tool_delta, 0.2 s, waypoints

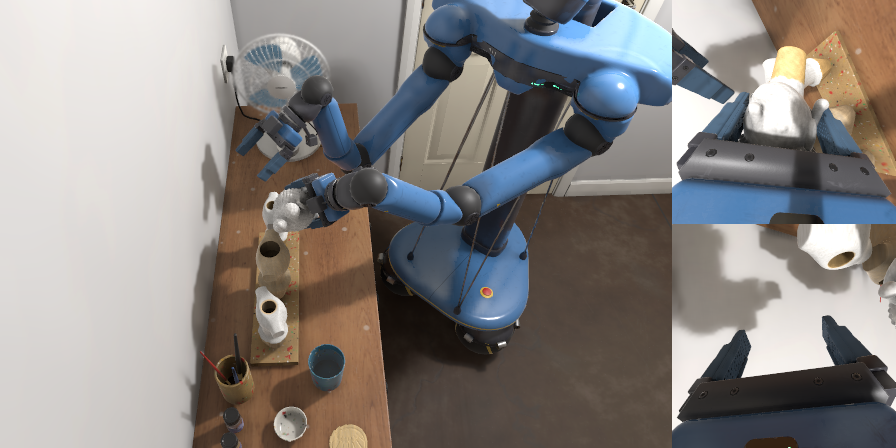R -196 871 884, -69 54 -48, 58 0 -82, 94. L -81 905 778, -65 67 36, 40 71 -58, 86. Camera 1141, 0 78 62, 100 0 0

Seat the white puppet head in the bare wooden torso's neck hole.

R501500500 L464485481500490527490
